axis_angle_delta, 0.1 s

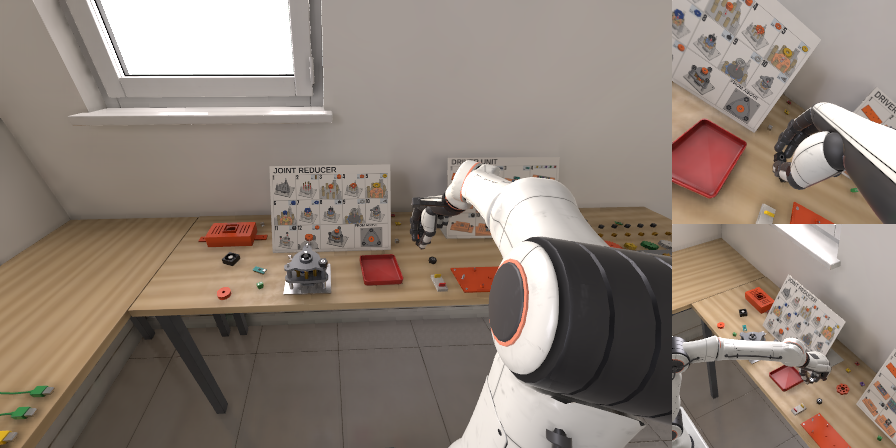R 646 -144 101, 1 2 -100, 100 -2 1, 15, tips 21 52 176, 34 88 178, 8 88 177, -14 61 79, -31 59 72. Base. Camera 30 151 586, 83 -4 -56, -5 -100 0

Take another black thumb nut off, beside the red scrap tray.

position: 0.0 0.1 -4.3; rotation: -0.94 -0.34 0.09 0.7; gripper: 0.1; thumb: 0.1 1.4 -0.4; index: -0.1 -0.5 -0.1; middle: 0.0 -0.8 -0.3; ring: 0.0 0.0 0.0; little: 0.1 0.0 0.0
base: 0.0 0.0 0.0
